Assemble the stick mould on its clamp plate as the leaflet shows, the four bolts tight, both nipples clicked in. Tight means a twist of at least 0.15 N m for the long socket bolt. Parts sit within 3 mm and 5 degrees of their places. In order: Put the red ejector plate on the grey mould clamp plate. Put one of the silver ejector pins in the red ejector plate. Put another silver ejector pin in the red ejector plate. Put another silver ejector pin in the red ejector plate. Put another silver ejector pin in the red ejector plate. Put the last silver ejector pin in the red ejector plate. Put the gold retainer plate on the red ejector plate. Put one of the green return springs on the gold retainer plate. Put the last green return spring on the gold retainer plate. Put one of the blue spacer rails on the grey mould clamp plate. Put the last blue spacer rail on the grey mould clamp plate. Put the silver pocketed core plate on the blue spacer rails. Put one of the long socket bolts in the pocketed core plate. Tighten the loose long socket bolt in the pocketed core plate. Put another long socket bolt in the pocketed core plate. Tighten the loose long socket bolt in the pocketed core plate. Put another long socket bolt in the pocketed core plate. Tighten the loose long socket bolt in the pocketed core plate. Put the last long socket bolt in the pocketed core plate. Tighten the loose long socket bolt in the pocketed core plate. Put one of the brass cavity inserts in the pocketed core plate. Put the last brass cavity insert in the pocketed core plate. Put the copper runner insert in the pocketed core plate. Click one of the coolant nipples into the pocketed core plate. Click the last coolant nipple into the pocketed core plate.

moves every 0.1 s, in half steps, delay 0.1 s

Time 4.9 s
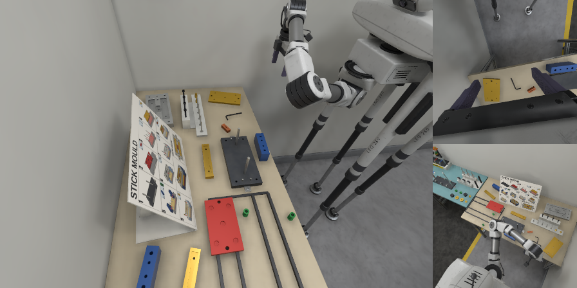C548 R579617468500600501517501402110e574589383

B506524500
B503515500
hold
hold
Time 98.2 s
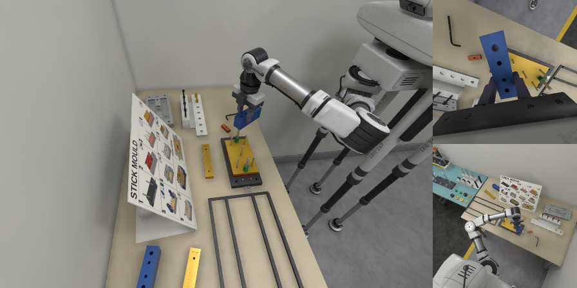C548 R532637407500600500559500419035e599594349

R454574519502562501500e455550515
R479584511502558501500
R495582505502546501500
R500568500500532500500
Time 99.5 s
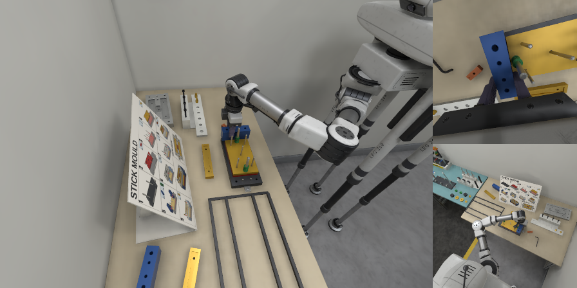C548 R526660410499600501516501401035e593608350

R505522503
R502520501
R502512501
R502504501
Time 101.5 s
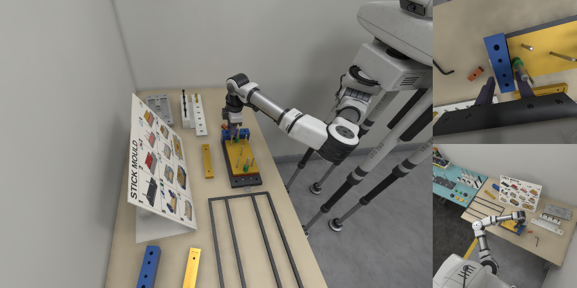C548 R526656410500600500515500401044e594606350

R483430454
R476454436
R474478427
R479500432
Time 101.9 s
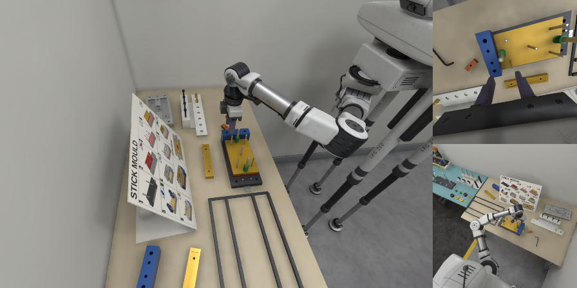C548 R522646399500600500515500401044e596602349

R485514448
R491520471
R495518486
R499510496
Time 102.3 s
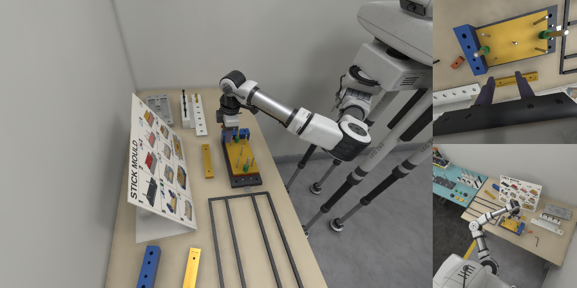C548 R520649391500600500515500401044e598604348

hold
R500502500
hold
hold
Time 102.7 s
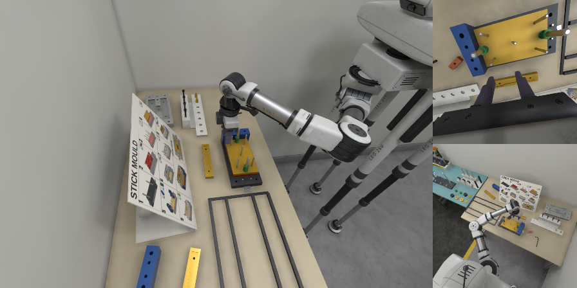C548 R520649391500600500515500401044e598604348

B502501500
B508507500
B517515500
B527524500
B535531500
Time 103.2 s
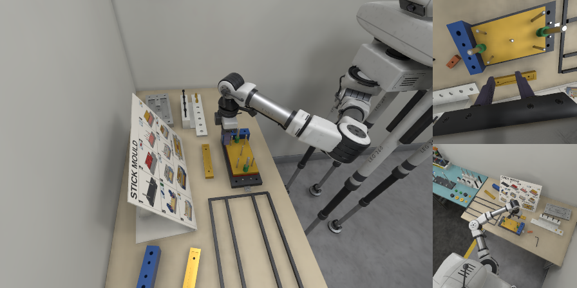C548 R517649387500600500515500401044e593604342

B541537500
B544540499
B546541499
B546541500
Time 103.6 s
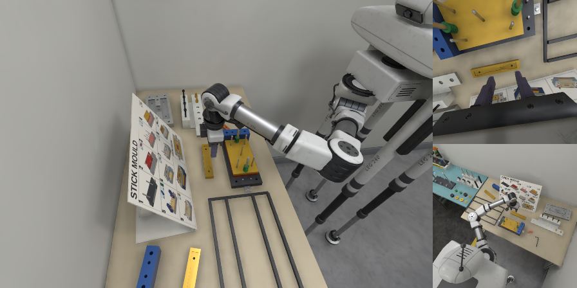C548 R503649370500600500515500401044e579604324

B544539500
B539536500
B533530499
B525523500
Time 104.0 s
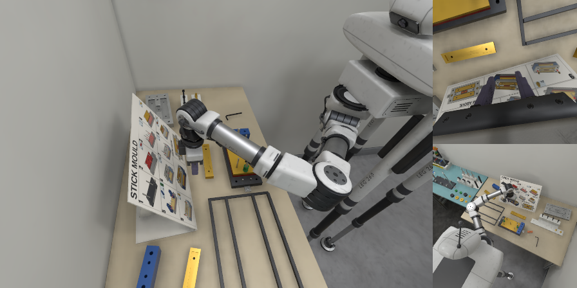C548 R488649352500600500515500401044e565604307

B517514500
hold
hold
hold
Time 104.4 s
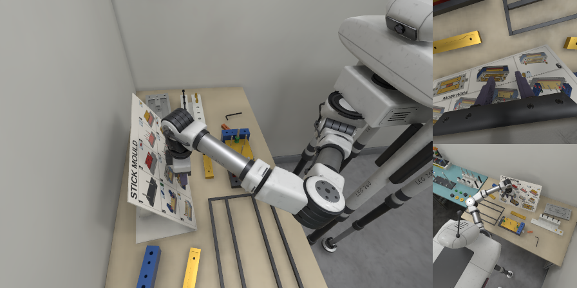C548 R483649346500600500515500401044e562604302

hold
hold
hold
hold
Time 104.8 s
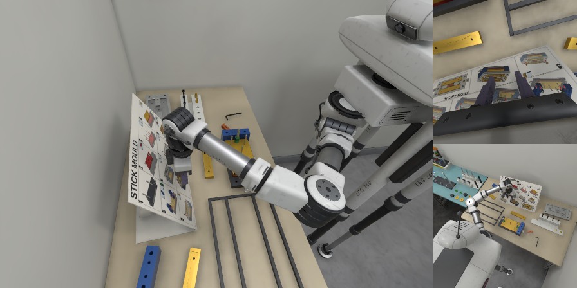C548 R484649346500600500515500401044e562604302

R500490500500490500516
R500480500500476500500
R504460499500452500500
R511444497500434500500
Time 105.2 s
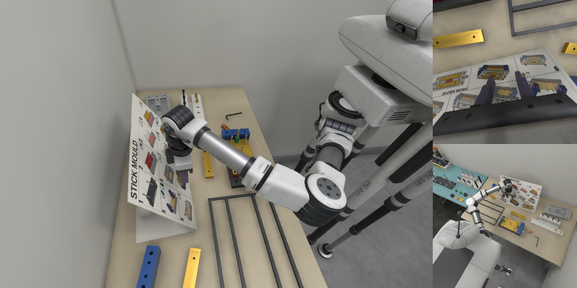C548 R484646346500600500531500405053e562601303

R521428491500420500500
R530424487500414500500
R535426476500410500500
R537432462500410500500
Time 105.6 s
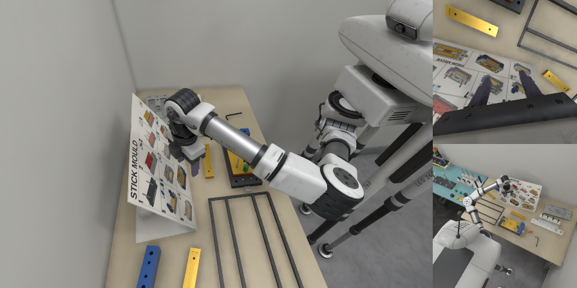C548 R489631343499600500578500437060e568591302

R534444441500410500500
R532458426502412501500
R529474414502412501500
R525486413500412500500
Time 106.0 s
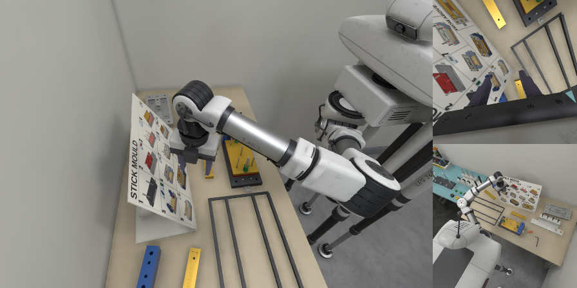C548 R495622330499600500600501494060e579584300

R518494416501410498500
R509496418501410498500
R500498419500412500500
R494498422500412500500
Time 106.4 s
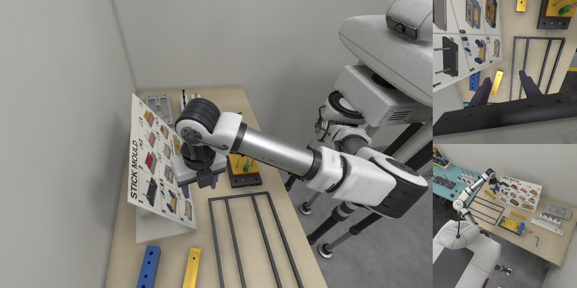C548 R497621313500600500584500554060e585581299

R482500425500412500500
R471500428498412499500
R461504434498412499500
R454508438498410499500
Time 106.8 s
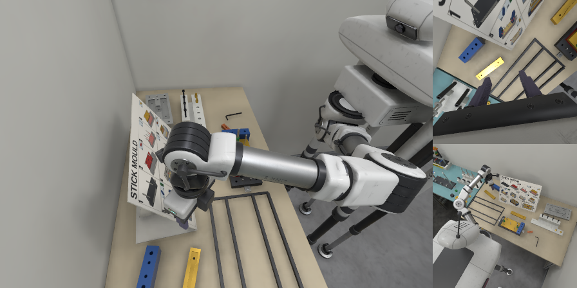C548 R492621298500600500538500593060e581580301

R443512440499410502500
R437520442498412501500
R432534451498412499500
R433550464498412499500
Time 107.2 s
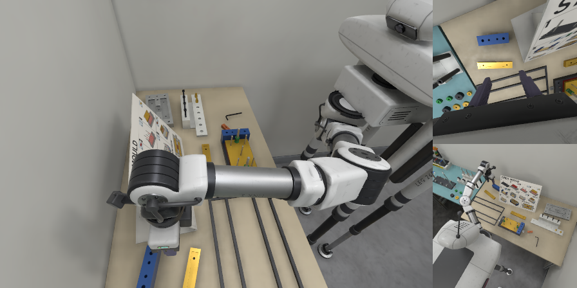C548 R481625286500600500477500597060e568583306

R436566483500412500500
R444576500499412502500
R454580511498412501500
R462578513498412499500
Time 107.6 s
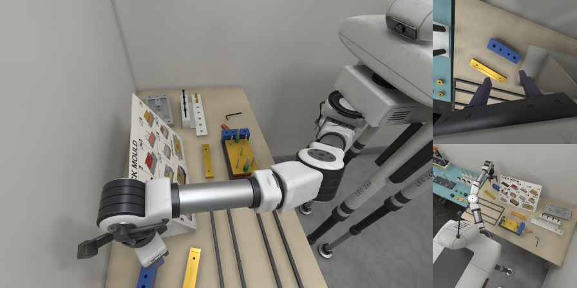C548 R470638285500600500425500566060e556591310

R468576510500414500500
R475572508500420500500
R486566505499434502500
R495554505500452500500
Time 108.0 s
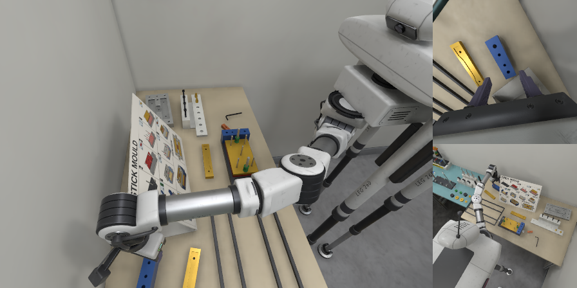C548 R465653286500600500402500517060e552597311

R499538502500474500500
R498524501500490500500
R500514500
hold
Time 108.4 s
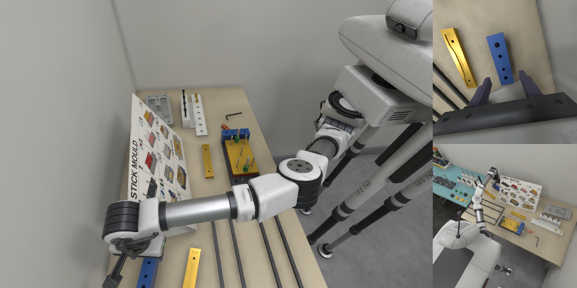C548 R465659287500600500400500505060e552599310

hold
hold
R500512500498500499500
R500524500
R501542498498500499500
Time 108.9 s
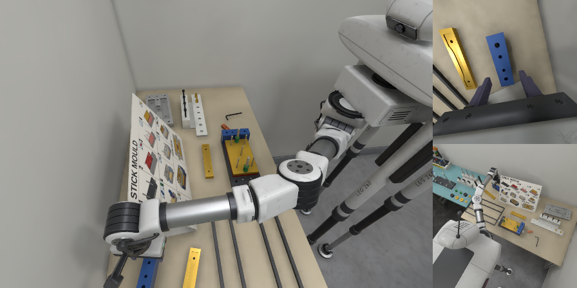C548 R465661287501600500400501505060e552600310

R501550498
R500544500
R499528502500500500460
R500512500500500500460
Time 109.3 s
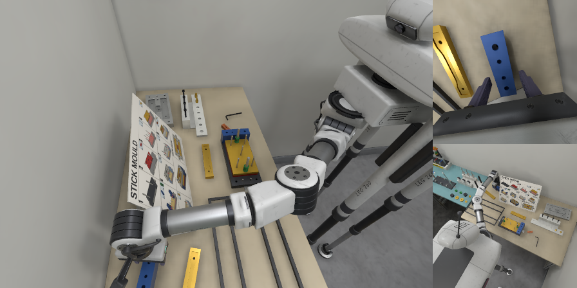C548 R465669287501600499400501505060e552604309

R500506500500500500460
hold
R500500500500500500460
R500500500500500500463
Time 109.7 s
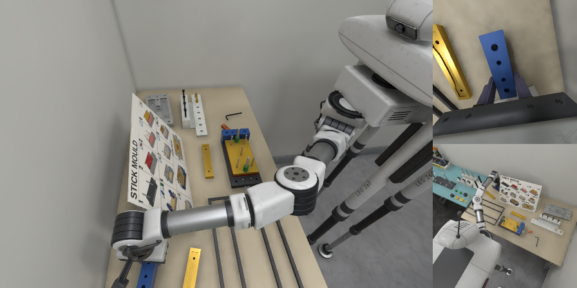C548 R465670287501600499400501505035e552604309

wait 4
R502478501
R502454499
R501426498
R502418501
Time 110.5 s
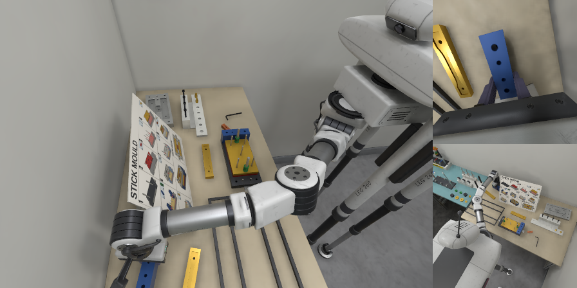C548 R465665286501600500400501505035e552601310

R500442500
R500474500
hold
hold
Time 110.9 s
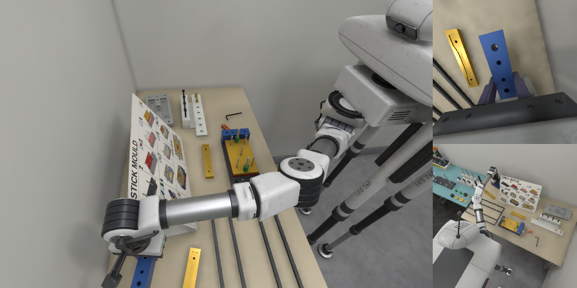C548 R466656287501600500400501505035e552598311

hold
hold
R511490497498500499500
R528480495e531472485
R561466495
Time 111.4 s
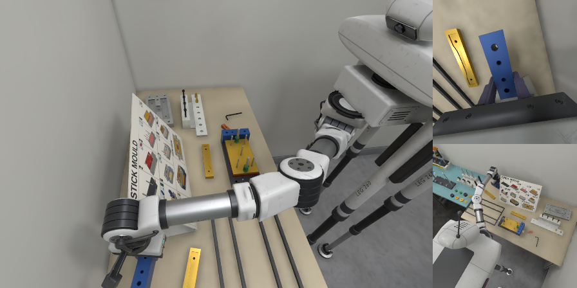C548 R467656286501600499400501505035e555596309

R591458501
R608460508500508500500e617454450
R608466516500522500500e617484450
R591476518500548500500e600510456
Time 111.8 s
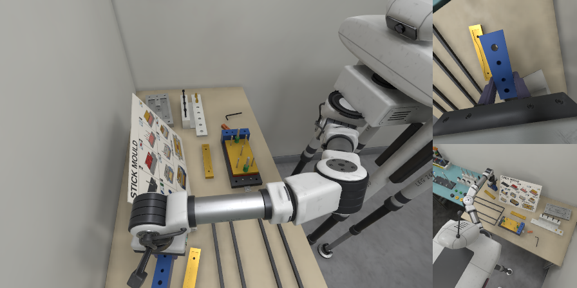C548 R484649287501600499400501509035e576588300

R574482519500572500500
R563486521501586498500
R560486524501590498500
R557486525500590500500
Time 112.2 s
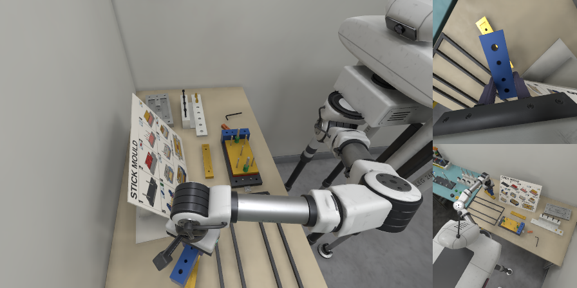C548 R499646291500600498416501555035e591589295

R557488525500590500500
R559488528500588500500
R558486532500588500500
R555486535500588500500
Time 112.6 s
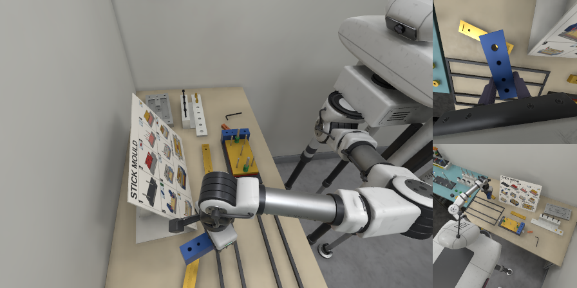C548 R510644296500600499464501593035e602590293

R552488537500588500500
R550490538500588500500
R547490541500588500500e544508497
R546490547500588500500e535506499
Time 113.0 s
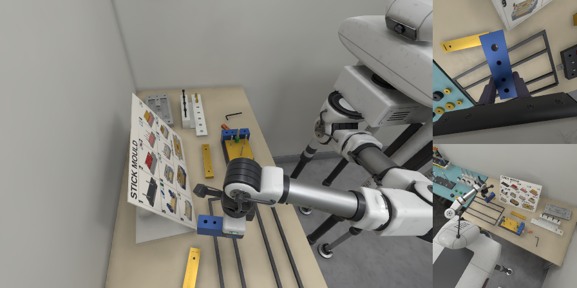C548 R520642303499600499524502597035e612592292

R542490552500588500500e527510499
R536490553500588500500e524518496
R529490553501588498500
R527492555501588498500
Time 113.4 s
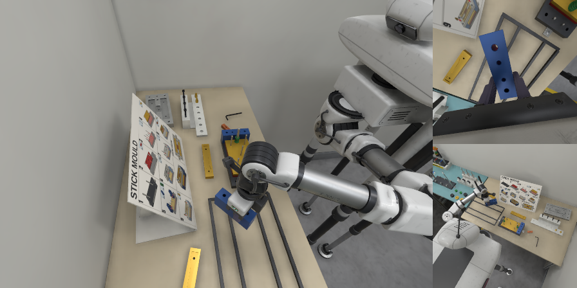C548 R528641314499600499576502565035e616595291

R524492560502588501500
R521492561502588501500e499510498
R519490563500588500500e495488503
R514492564500588500500e485490502
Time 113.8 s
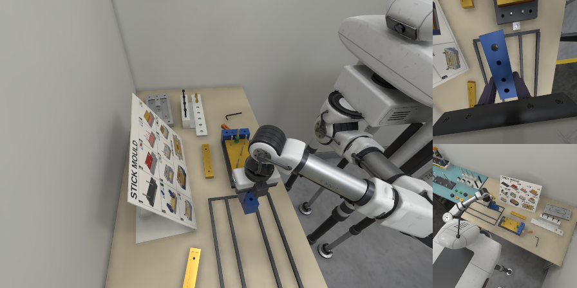C548 R533640326499600499600501509035e616597291

R510494565501588498500e470506496
R504498565501588498500e462510494
R499498566501588498500e460502496
R501500566501588498500e453510496
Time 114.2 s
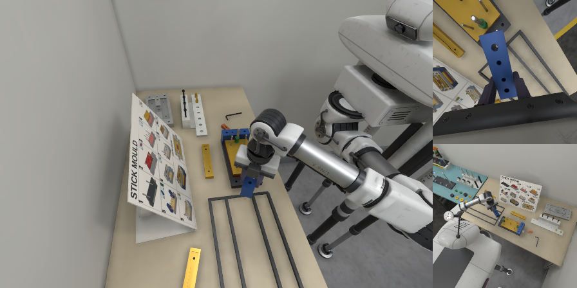C548 R535640339499600499587500450035e609597290

R502502565502588501500e456500503
R498510562502588501500e457492505
R495522557501584498500e451500504
R494544546501568498500e451526499
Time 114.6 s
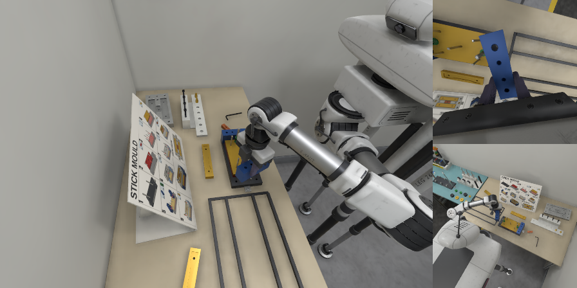C548 R535642352499600500542501409035e600597291

R494564531500546500500e464538497
R497570518500522500500
R502564507
R503544503
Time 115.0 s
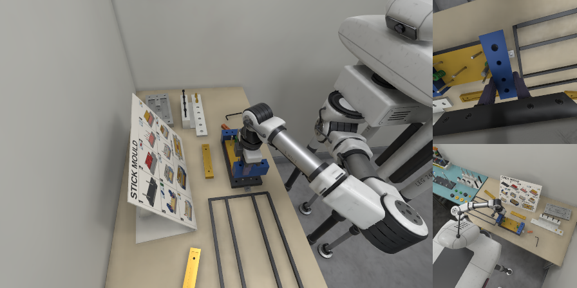C548 R534654357499600500515500401035e594605290

R502526499
R502508501
R502502501
hold
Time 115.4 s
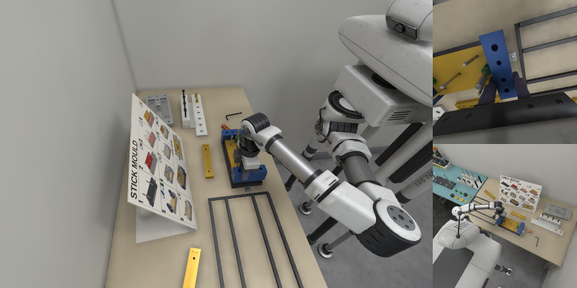C548 R535660357499600500515500401035e595607290

hold
R498508499501500496500
R496518499
R496524501503500497500
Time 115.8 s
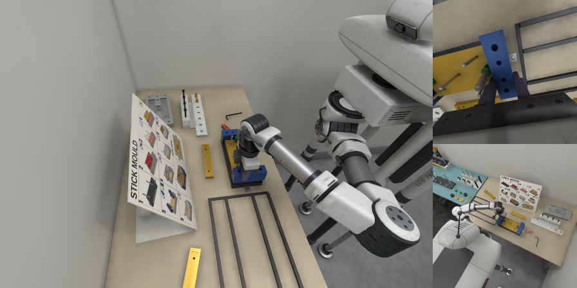C548 R534662357500600500515500401035e594608290

R499520502
R502514501
hold
R500500500
